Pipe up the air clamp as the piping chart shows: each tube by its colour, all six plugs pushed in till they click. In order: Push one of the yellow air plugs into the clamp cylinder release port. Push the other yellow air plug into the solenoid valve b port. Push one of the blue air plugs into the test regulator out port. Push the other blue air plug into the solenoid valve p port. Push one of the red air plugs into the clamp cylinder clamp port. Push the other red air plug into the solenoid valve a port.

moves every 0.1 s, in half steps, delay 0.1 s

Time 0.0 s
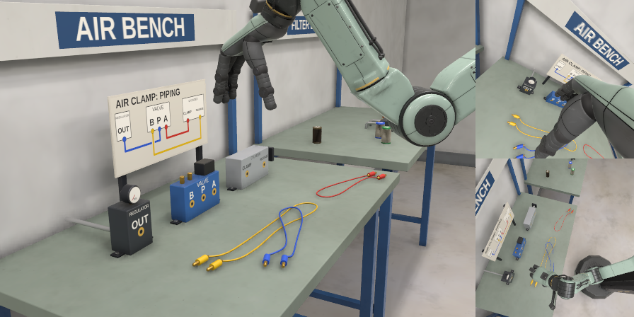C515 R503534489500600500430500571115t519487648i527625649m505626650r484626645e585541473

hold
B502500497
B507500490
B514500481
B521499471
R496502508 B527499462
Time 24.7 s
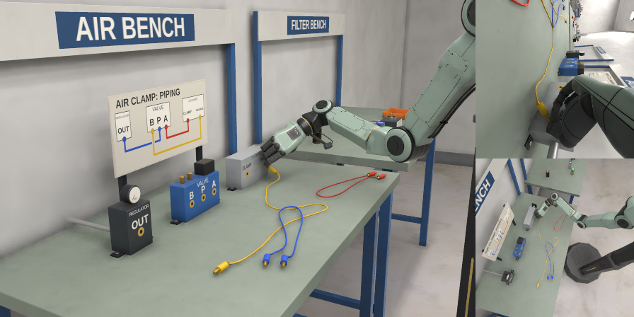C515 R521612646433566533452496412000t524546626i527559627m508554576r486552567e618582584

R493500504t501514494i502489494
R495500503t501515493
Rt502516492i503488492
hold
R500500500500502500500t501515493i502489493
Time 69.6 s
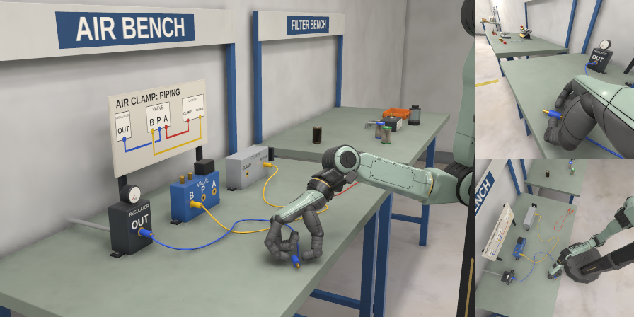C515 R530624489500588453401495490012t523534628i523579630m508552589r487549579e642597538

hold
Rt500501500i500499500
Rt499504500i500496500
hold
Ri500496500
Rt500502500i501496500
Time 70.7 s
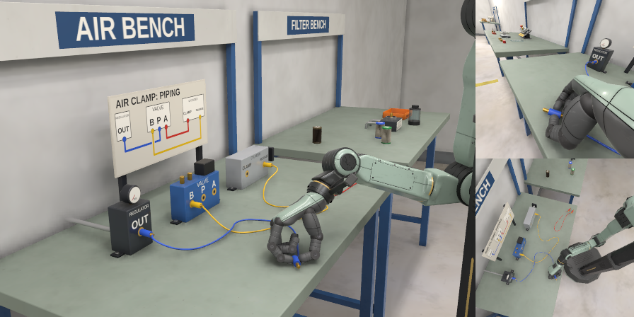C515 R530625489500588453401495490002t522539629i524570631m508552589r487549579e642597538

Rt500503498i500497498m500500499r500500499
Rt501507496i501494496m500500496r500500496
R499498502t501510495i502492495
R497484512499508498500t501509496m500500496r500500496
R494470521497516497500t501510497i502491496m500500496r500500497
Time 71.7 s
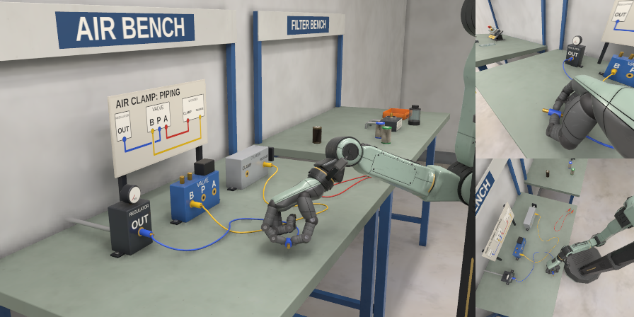C515 R526619500491585448402500518000t522541628i525568630m508553579r487550571e643597538

R481494547493536496500t501510496i501490495m500501498
R481496545493536496500i502490495r500501498
R481496545493534496500m500501499
R481496547493534496500
R479496544493534494500
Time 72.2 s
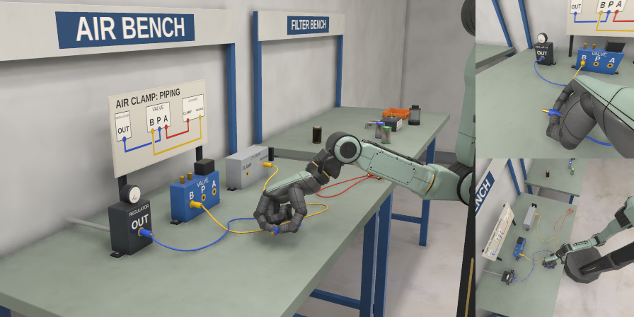C515 R520617513477582447413507549001t522541628i525568631m508554576r487551567e643597539

R480496542493534494500
R480496542495536496500
R480496542495536496500
R479496540495534496500
R479496538495534496500
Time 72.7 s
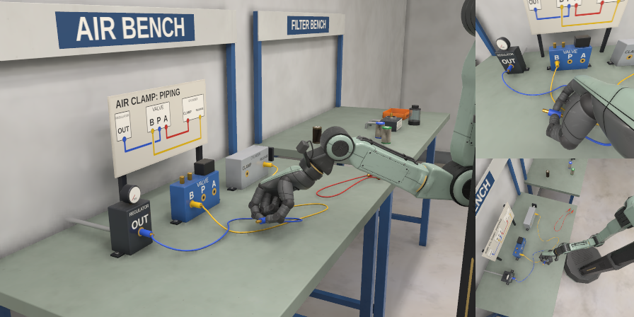C515 R514616526463579451435515574001t522541628i525568631m508554576r487551567e639597538

R482496536493536494500
R482494534493536494500
R483494533495534496500
R483494531495534496500
R483494531495536495500
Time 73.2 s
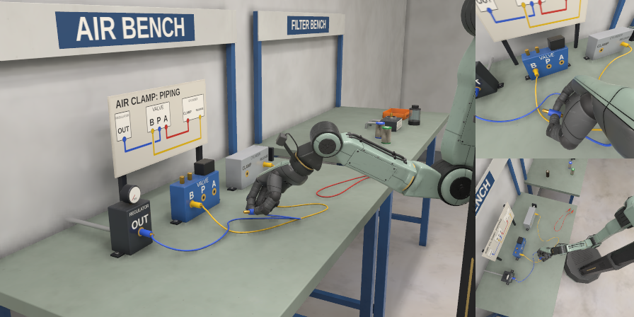C515 R508614536451578461464523590001t522541628i525568631m508554576r487551567e632596538

R486494527495536495500
R489494526493534494500
R489494524493534494500
R490494522495534495500
R493496519496534493500
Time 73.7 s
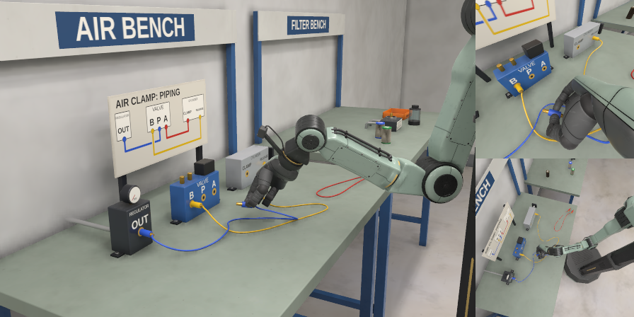C515 R504613544444578474497530595001t522541628i525568631m508554576r487551567e621593537

R495494517494536492500
R498494514494536492500t502509496i501491496
R499496512496534493500t502510496i502490495
R501498511495532495500
R499500510493530494500t502509496i502492495
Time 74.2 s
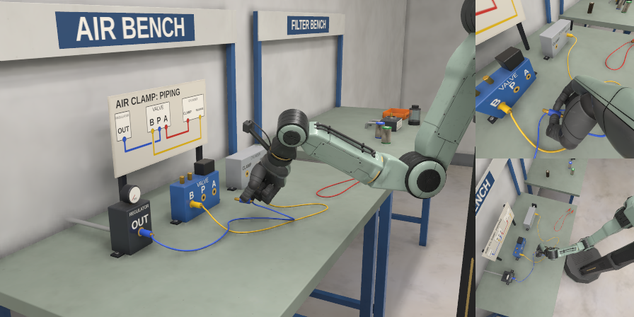C515 R503611549442581489531534589001t522541628i525568631m508554576r487551567e610590535

R497502510495524495500t502506497i501495497
R496504507497518495500t502507497i501494497
Rt501506498i500495498
R499500502t501505498i500496498
R501500502500500500500
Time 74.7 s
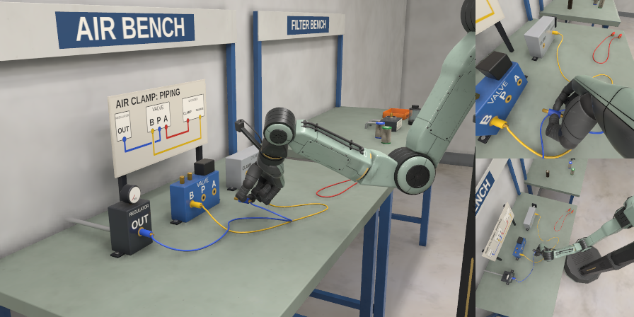C515 R503612551444583496547536581001t523541629i525568631m508554576r487551567e603587534

hold
R498500501
R480502511
R463506521
R456506525500502500500i501495497
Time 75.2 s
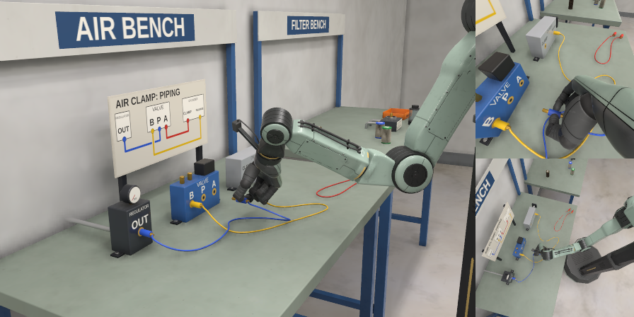C515 R500613553444583496547536581001t523541629i524568631m508554576r487551567e602586535

R456506525t501506497i501494497
R454506525t501507497i501493497
R456504525500502500500t501509496i501492496
R460504524i502491495
R463504521500500500500t502510496i502490495
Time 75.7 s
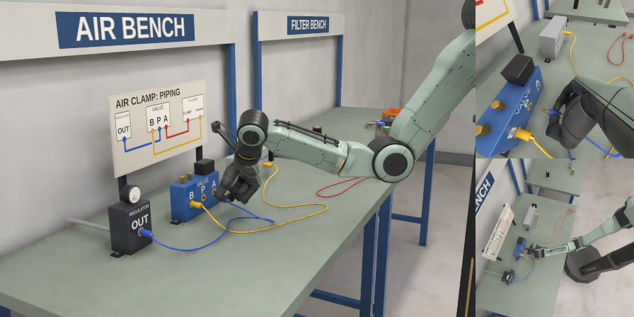C515 R487615560444583497548535580001t523541628i524568631m508554576r487551567e591580537

R473504515
R483502510
R492500506t501509496i501492495
R495498505t501506497i501495497
R495500503t501505498i501496498
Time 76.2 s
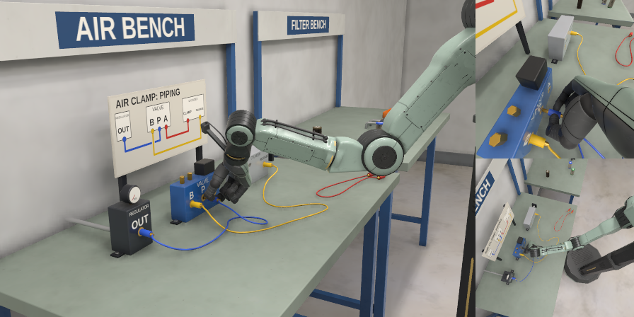C515 R481616564444583497548535580001t523541629i524568631m508554576r487551567e586576538

R495500503
R495500503
R495500505
R495500503
Ri501494497
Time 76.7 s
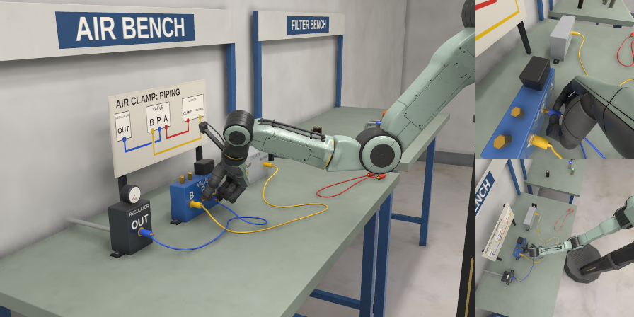C515 R480616564444583497548535580001t522541629i525568631m508554576r487551567e584575539

Rt502507497i501493496
Rt502508497i501492496
Rt502510496i502490495
R495498503t503516492i503485491r500500501
R490498506
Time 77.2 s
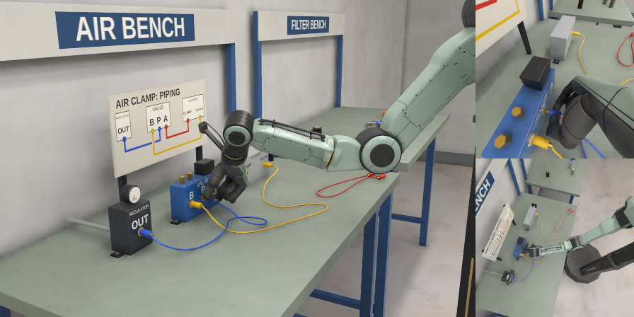C515 R480616564444583497548535580001t523541628i525568631m508554576r487551567e584575539

R486496506t503517492i502483490
R486496506r500501499
R486498506
R483498508
R481498509
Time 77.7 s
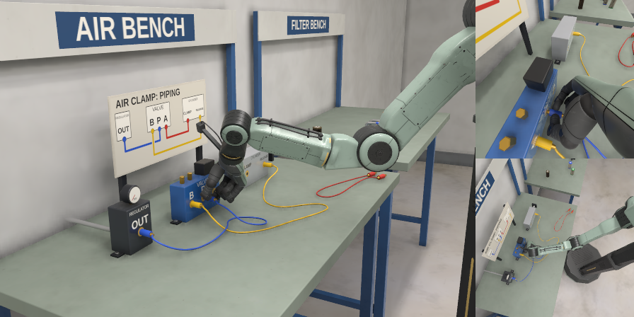C515 R478616565445583497548535580000t521542628i526569631m508554576r487552567e583574539

R481498509
R483498508
hold
R488498507
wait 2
R486498504t507516492
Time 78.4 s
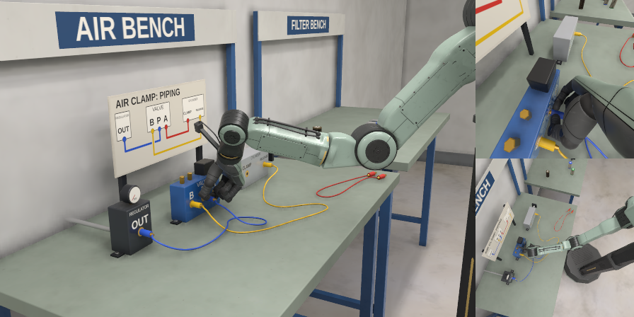C515 R477616566445583497548535580000t520542628i526569631m508554576r487552567e581573539

R486496504
R486496506
R485496508
Rt504516492
R490498507
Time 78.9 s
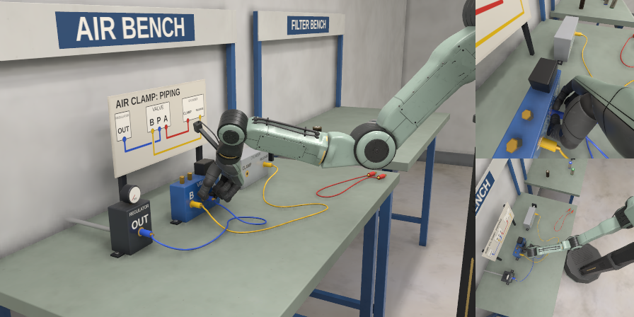C515 R476616566445583497548535580000t521542628i526569631m508554576r487552567e581572540

R490500507
hold
R488500507
R486500505
R486498504
hold
R486498506
R485498508
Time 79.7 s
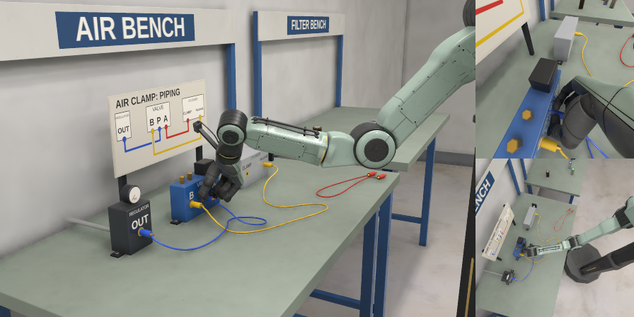C515 R476616566445583497549535580000t520542628i526569631m508554576r487552567e581572540

hold
hold
R490498506t502508496i501491495
R495498503t501500500i500499500
R500498500t500499500i500501500
R503498497t500499500
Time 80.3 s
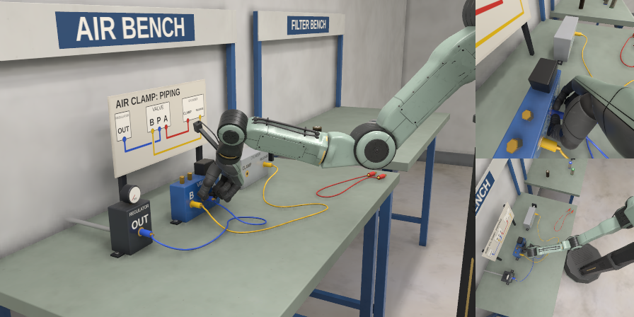C515 R476615566444583497549535580001t520542628i526569631m508554576r487552567e581572540

R505498497t500499500i500501500
R509496496i500501500
R527488501501498496500t500495500i499505500m500500501r500500501
R545482508504496495500t501492500i498509499m500499506r500498505
R566486524507492490500t502490500i498511499m500500507r500498506
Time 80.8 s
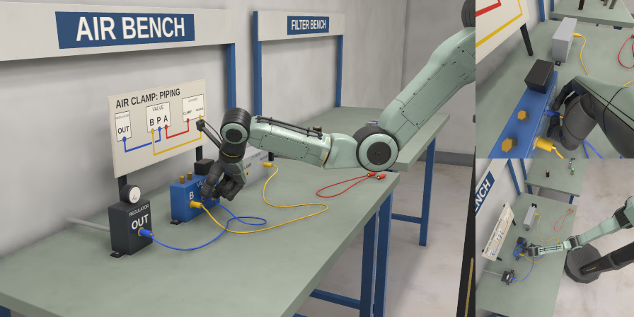C515 R480614566445584497548535581005t520539628i525572632m508554576r487552567e584574539

R583494538511486484500t501489500i498511499m500500507r500499506
R589500545511484482500t500490502i498510500m500500507r500499506
R589504547510482480500t498489508i498510504m500499506r500499506
R589504545508480479500t497489513i497509509r500498504
R589502547508480477500t498490515i497510514r500499502
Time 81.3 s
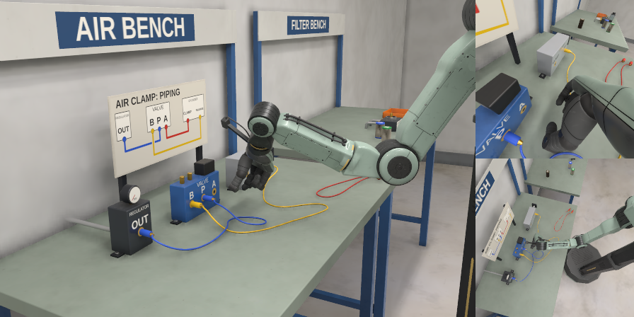C515 R502612575458590498541521589030t521522632i522589632m508553588r487549577e598584542

R589500545508478477500t500493511i498509514
R589500545508478477500t502497506i500505509
R589500545509478475500t503500502
R589498545509478475500t501501501
R589498545509480475500t500499500
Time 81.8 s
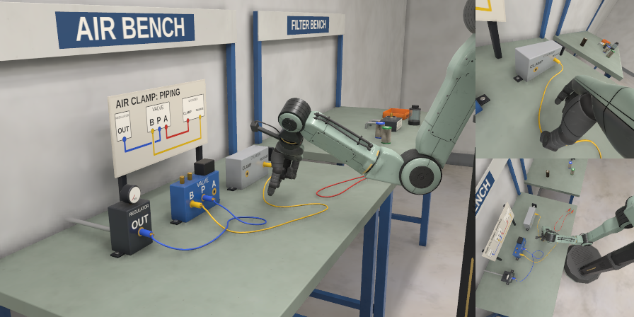C515 R528613588478598498523508597047t521511648i519602650m508552589r487548579e614591545

R588498543507480475500t499498500
R588496543507478475500t498499500
R588494543509478475500t499500500
R588494543509480474500
R590494544509480474500
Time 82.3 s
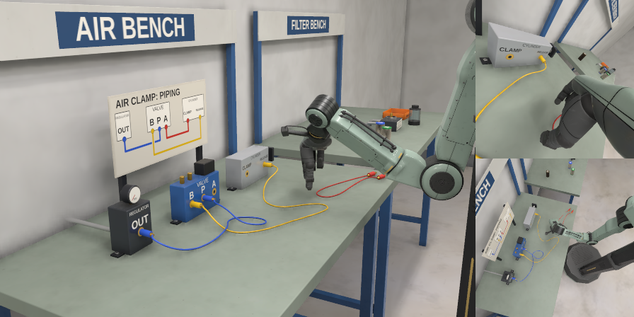C515 R554612601501600502503498600047t520511648i519602650m508552589r487548579e629595545

R588494541509480474500
R588494541509480474500
R588494543509480474500
R588494543510480472500
R588494541510482472500
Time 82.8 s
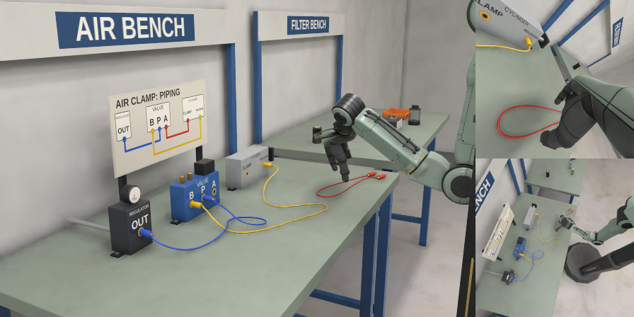C515 R580610613524596513481492598047t520511648i519602650m508552589r487548579e643597542

R588494541510482472500
R588494543510480472500
R588496543510482472500
R582498541510482472500
R576500540510484472500
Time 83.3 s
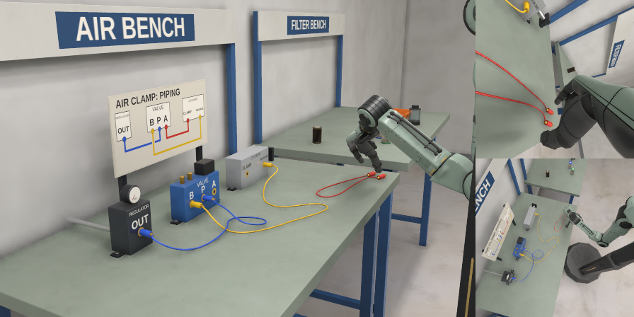C515 R606608626545585527461492592047t520511648i519602650m508552589r487548579e654597534

R560506531508488477500
R540510521506492485500
R520508510504496493500
hold
R500500500501500498500
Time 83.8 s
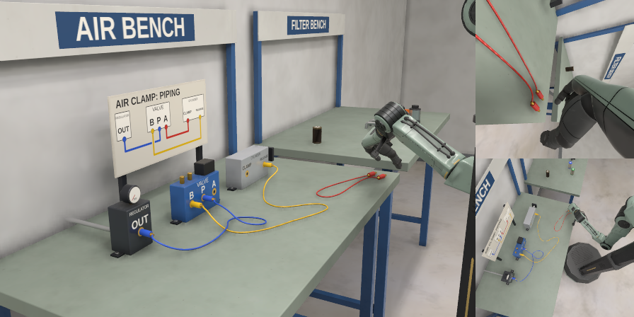C515 R621608633556575536451495587047t520511648i519602650m508552589r487548579e658596527

hold
hold
R495510495504500493500
R491520489506500485500
R489526487508502479500
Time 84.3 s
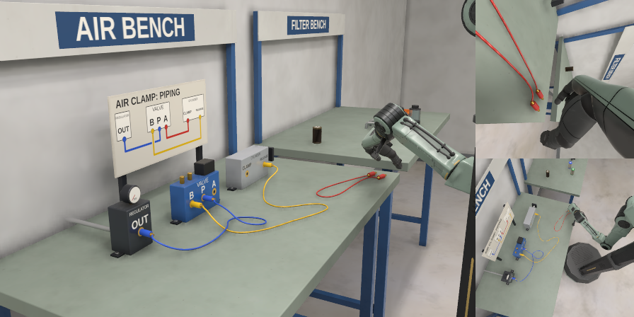C515 R620609633558572537451495587047t520511648i519602650m508552589r487548579e659596527

R490528485508502477500
R491528487507502481500
R494528492504500487500
R497528497502500494500
R498528499501500498500
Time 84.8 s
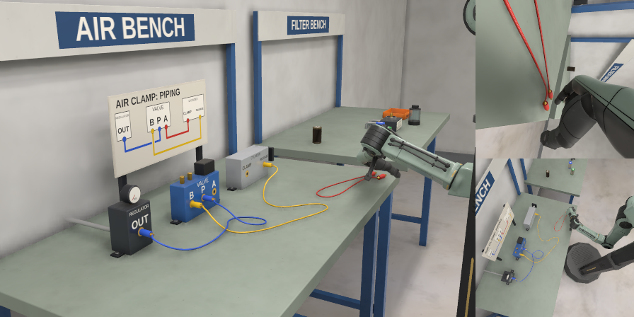C515 R618616630570558541451498587047t520511648i519602650m508552589r487548579e661596528

R492522508
R483512516
R478504519
R478502519
R487500511
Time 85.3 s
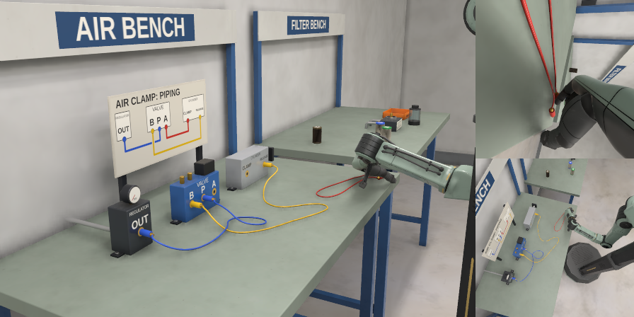C515 R615621633571557541451498587047t520511648i519601650m508552589r487548579e658596531

hold
R500500500i501501500
hold
Ri501501499
Rt500502497i500497494
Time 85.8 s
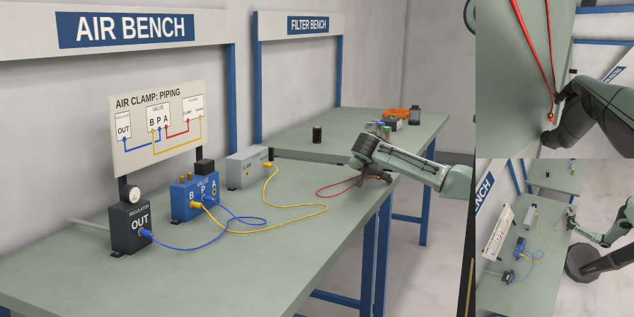C515 R614621634571557541451498587047t520511648i520601650m508552589r487548579e657596532

R501502502t500505492i500495492
R503502503t500504492i500496491
Rt500502494i501496492
R503502503t501504492i501496492
R505502504502500501500t502506490i502496492
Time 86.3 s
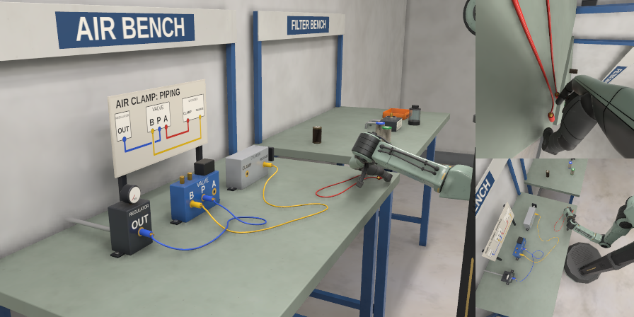C515 R614621634571557541451498587038t520516640i520594639m508552589r487548579e657596532

R507502504t501505491i501496495
R509504505t501504495i501496497
R511506505501500502500t500504498i500496499
R510504507i500496500
R509504507502500501500t500502500i500495500
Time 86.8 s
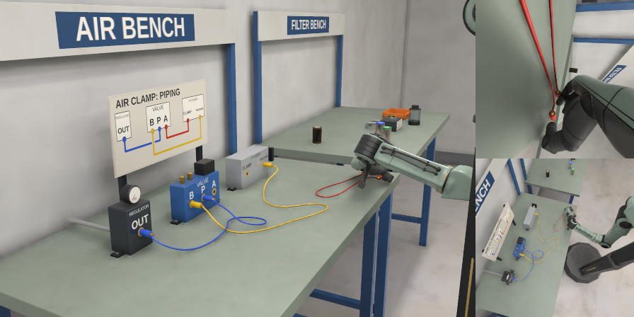C515 R616622636570558542451497587026t522524629i522587630m508552589r487548579e658596531

R509504505t501502500i501495500
R509504505502500501500t501505500i501495500
R507502504i500495500
R503502503t500504500i501495500
R501502502t500503500i501495500
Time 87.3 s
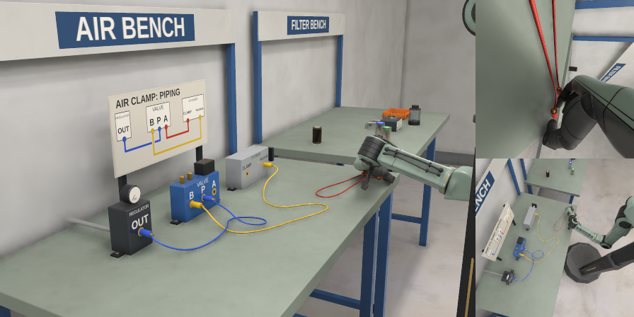C515 R619623637570558542451495587017t523529629i523579630m508552589r487548579e658596529

R503502503t500503500i501495500
Rt500504500i500495500
Rt500504500i500495500
Rt500504500i500495500
R502502501502500501500t501504500i501495500
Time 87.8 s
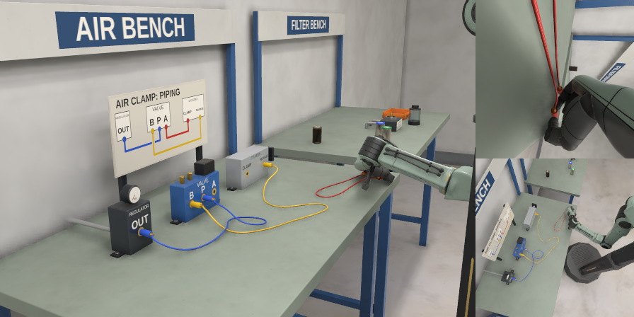C515 R619623637570558542451495587008t522535629i524571631m508552589r487548579e658596529

Rt501504500i501495500
Rt501500500i500499500
Rt501503498i501496497m500500499r500500499
Rt501507496i501492495m500500496r500500496
R500502500t501509496i502490494
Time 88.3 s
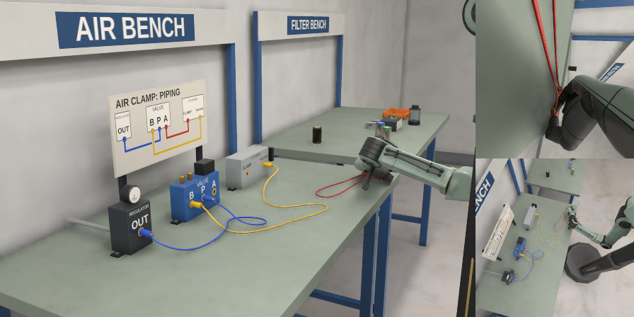C515 R619623638570557543451494587004t522537628i524569631m508552589r487548579e658596529

Ri502491495m500500496r500500496
Rt501509498i502489495m500500496r500500497
Rm500500496r500500497
R491492495498494499500t501509497m500500496r500501497
R479476492498486499500i502489494m500500496r500501497
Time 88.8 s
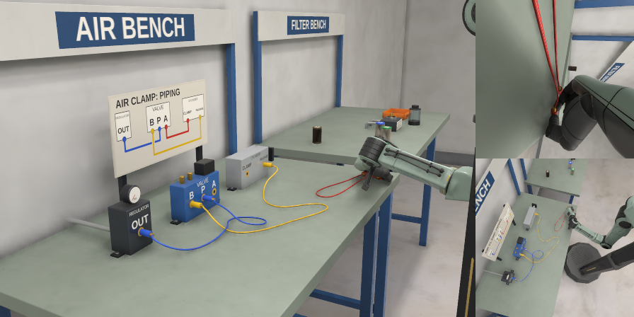C515 R619623638570557543451494587002t523539628i524568631m508552582r487548573e658596529

R461470489500478500500t500508497i502490494m500500496r500501497
R444476484500470500500t500504498i502493496r500501497
R433482481500466500500t500504499m500501498
R430486483500464500500t500505498r500502498
R428490484500464500500t500506498i501492495m500501499
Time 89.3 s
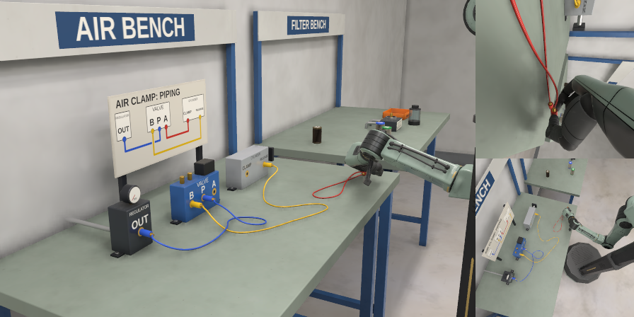C515 R606617635559557557432495574002t522539628i525567631m508553577r487550568e661595528

R426492484499464502500t501507497i501491494
R426492484499462502500t500508497i501490494
R425492485499462502500t501509496
R425492487499462502500i502489494
R423492487499462502500
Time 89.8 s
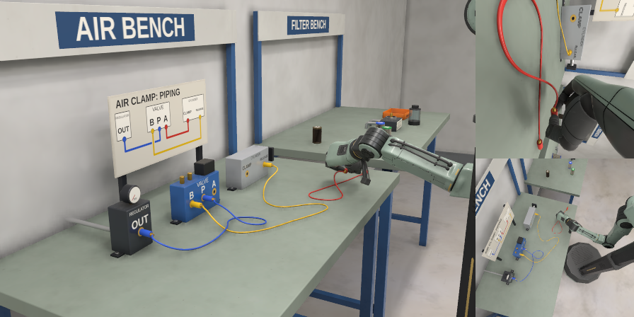C515 R585615631535557574411495546002t522539628i524567631m508554576r487552567e662595529

R425492487501462502500
R427490488501462504500
R427490488499462504500
R428490490499462502500
R430492491499462502500
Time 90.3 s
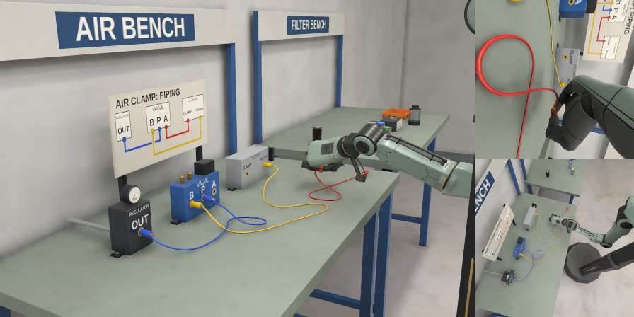C515 R562612627506557582401494512002t522539628i524567631m508554576r487552567e658596532

R430490491499462504500
R434490490498462501500
R436490491498464501500
R440490492499464502500
R442492492499462502500
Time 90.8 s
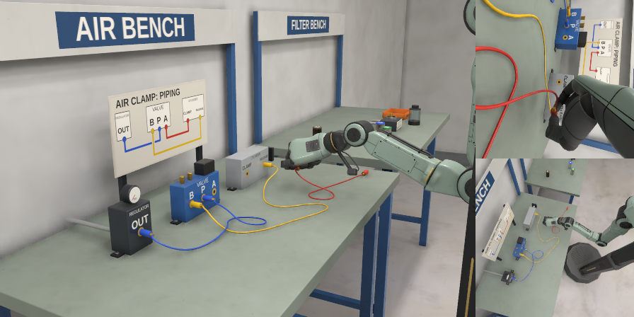C515 R542609624477557579403493477002t522539628i524567631m508554576r487552567e649597538

R446490491499462502500
R451490490499462502500
R453490491500462500500
R457492492500462500500
R461494491498462499500
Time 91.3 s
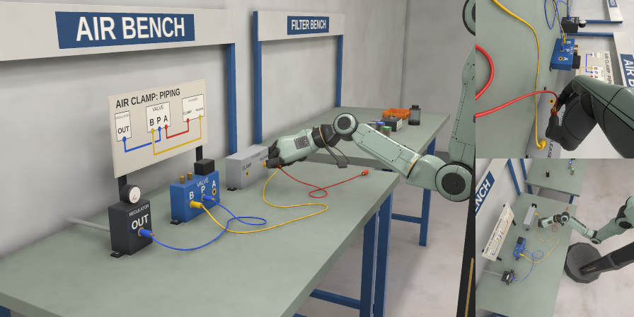C515 R526607621451556567417493445002t522539628i524567631m508554576r487552567e639596547

R465494492498462499500
R467496491501464498500
R471498492501466498500
R474500495501470498500
R478504498500478500500
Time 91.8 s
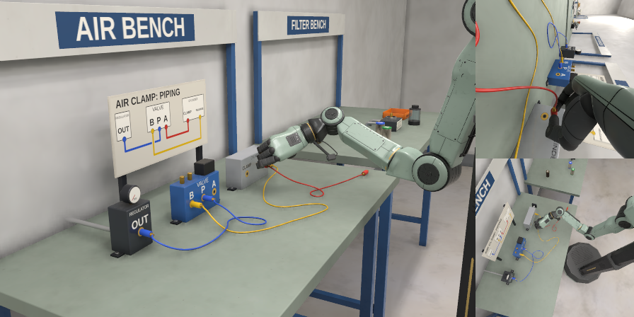C515 R516605617431556546441494420002t522539628i524567631m508554576r487552567e629593558

R485504500500486500500t500507498i502490494
Rt500506498i502491494
R500500500t499503499i501494496
hold
hold
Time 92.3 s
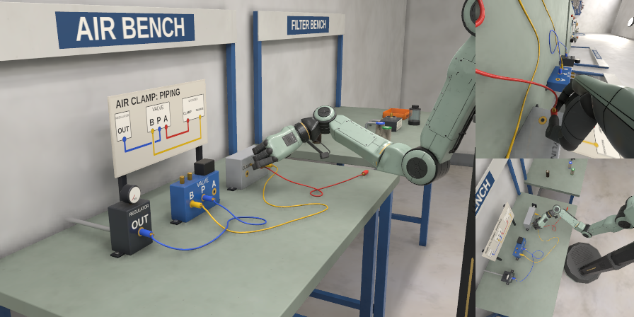C515 R512606617427556538451495413003t522538628i525567631m508554576r487552567e625591563

R498516501
R496530501500498500500
R496532501
R495524503
R495516503
